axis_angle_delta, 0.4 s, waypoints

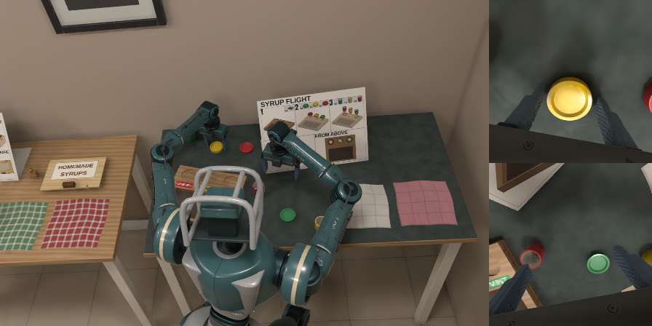R 455 -2 148, 0 0 -100, 0 -100 0, 110. L 606 349 20, 0 0 -100, 0 -100 0, 68. Base. Camera -608 -437 1547, 57 31 -76, 38 -92 -10

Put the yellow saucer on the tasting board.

left position: 0.1 0.1 -0.1; rotation: 0.23 0.31 -0.92 0.3; gripper: 6.0
base: 0.0 0.0 0.0
